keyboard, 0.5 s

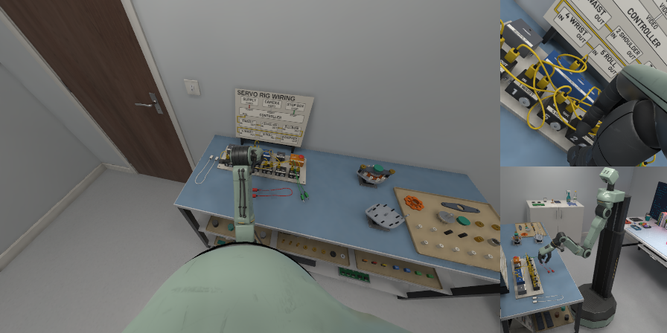R 17 642 536, 15 99 4, 24 -7 97, 5, tips 19 39 148, 21 74 150, 8 53 90, -13 49 80. Base. Head -8 50. Camera 778, 0 76 65, 100 0 0

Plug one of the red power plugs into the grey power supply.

> a27 f38 s79 k6 q7 l27
